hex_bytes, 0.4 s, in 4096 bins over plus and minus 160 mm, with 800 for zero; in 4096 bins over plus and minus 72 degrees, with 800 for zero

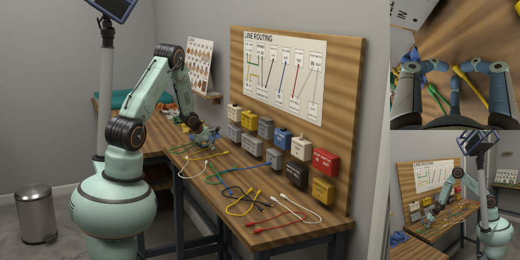R 67 703 1995, 44 75 49, -50 66 -57, 25, tips 0 -21 133, 18 10 132, -18 10 132. Base. Camera 714, -1 29 96, 100 2 0

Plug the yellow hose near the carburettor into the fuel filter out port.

80385D80E7FF82E836D348008008008008008008057FE80C800800800
